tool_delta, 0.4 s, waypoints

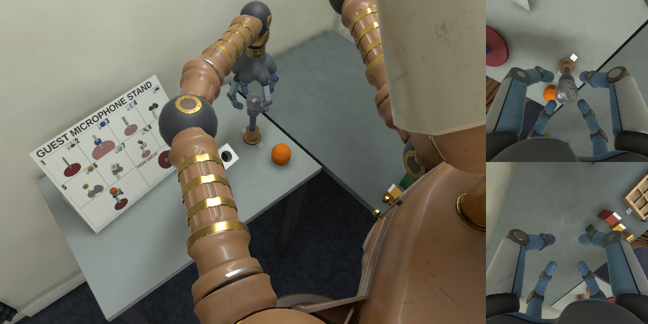R 671 705 791, 0 100 0, -86 0 -51, 70, tips 0 -45 179, 45 0 179, 0 45 179, -45 0 179. L 34 781 837, 0 100 0, -52 0 85, 74, tips 0 47 179, 47 0 179, 0 -47 179, -46 0 179. Camera 973, 0 80 60, 100 0 0

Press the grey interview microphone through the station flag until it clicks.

R500500500500500500501t500500500i500500500m500500500r500500500 L500500505500500500495t500496500i496500500m500504500r505500500
